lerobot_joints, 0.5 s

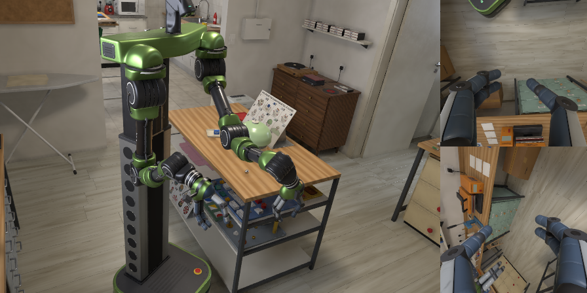R joints 26 -11 142 25 -55 155, 498 -361 329, 62 -12 -78, -78 0 -62, 72, tips 0 -45 146, 12 44 147, -12 44 147. L joints -36 52 54 -41 -99 -103, 662 -113 275, 1 0 -100, 64 77 1, 42, tips 0 30 146, 12 -29 147, -12 -29 147. Torso joints 719. Base. Camera 923 -1171 1093, -42 78 -47, 85 51 9
{"right_j1.pos": 26.3, "right_j2.pos": -11.0, "right_j3.pos": 141.6, "right_j4.pos": 25.0, "right_j5.pos": -55.5, "right_j6.pos": 155.0, "right_grip.pos": 57, "right_thumb_x.pos": 0.0, "right_thumb_y.pos": -45.3, "right_thumb_z.pos": 145.5, "right_index_x.pos": 11.5, "right_index_y.pos": 43.9, "right_index_z.pos": 146.8, "right_middle_x.pos": -11.5, "right_middle_y.pos": 43.8, "right_middle_z.pos": 146.8, "left_j1.pos": -35.9, "left_j2.pos": 52.2, "left_j3.pos": 53.8, "left_j4.pos": -40.8, "left_j5.pos": -99.4, "left_j6.pos": -102.9, "left_grip.pos": 34, "left_thumb_x.pos": 0.0, "left_thumb_y.pos": 30.5, "left_thumb_z.pos": 145.8, "left_index_x.pos": 11.5, "left_index_y.pos": -29.0, "left_index_z.pos": 146.8, "left_middle_x.pos": -11.5, "left_middle_y.pos": -29.2, "left_middle_z.pos": 146.7, "t1.pos": 719.0, "forward.pos": 0.0, "left.pos": 0.0, "turn_left.pos": 0.0}

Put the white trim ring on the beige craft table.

{"right_j1.pos": 26.3, "right_j2.pos": -11.4, "right_j3.pos": 142.2, "right_j4.pos": 25.1, "right_j5.pos": -55.5, "right_j6.pos": 155.0, "right_grip.pos": 57, "right_thumb_x.pos": 0.0, "right_thumb_y.pos": -45.6, "right_thumb_z.pos": 145.5, "right_index_x.pos": 11.5, "right_index_y.pos": 43.9, "right_index_z.pos": 147.0, "right_middle_x.pos": -11.5, "right_middle_y.pos": 43.9, "right_middle_z.pos": 147.0, "left_j1.pos": -35.9, "left_j2.pos": 51.5, "left_j3.pos": 55.3, "left_j4.pos": -41.0, "left_j5.pos": -100.0, "left_j6.pos": -103.4, "left_grip.pos": 34, "left_thumb_x.pos": 0.0, "left_thumb_y.pos": 30.3, "left_thumb_z.pos": 145.8, "left_index_x.pos": 11.5, "left_index_y.pos": -29.5, "left_index_z.pos": 146.3, "left_middle_x.pos": -11.5, "left_middle_y.pos": -29.0, "left_middle_z.pos": 146.7, "t1.pos": 719.1, "forward.pos": -19.1, "left.pos": 11.2, "turn_left.pos": 8.2}
